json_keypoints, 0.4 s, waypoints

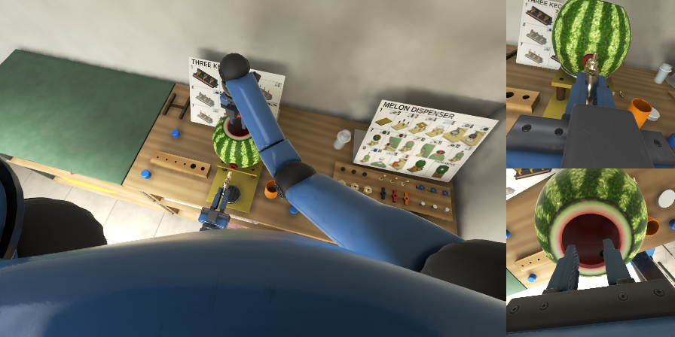R 546 97 314, 1 0 -100, -38 -93 0, 36. L 330 134 184, 98 -17 1, -17 -98 0, 15. Base. Camera 90 7 962, 40 4 -91, 9 -100 0
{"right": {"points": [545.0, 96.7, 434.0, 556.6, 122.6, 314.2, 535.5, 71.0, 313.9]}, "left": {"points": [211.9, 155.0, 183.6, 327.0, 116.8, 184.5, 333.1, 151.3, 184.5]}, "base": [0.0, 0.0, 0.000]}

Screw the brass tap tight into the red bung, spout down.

{"right": {"points": [544.9, 96.2, 434.2, 556.5, 122.2, 314.3, 535.4, 70.5, 314.0]}, "left": {"points": [230.8, 150.7, 173.4, 346.6, 116.0, 174.2, 351.6, 144.8, 174.2]}, "base": [-0.1, 0.0, 0.000]}
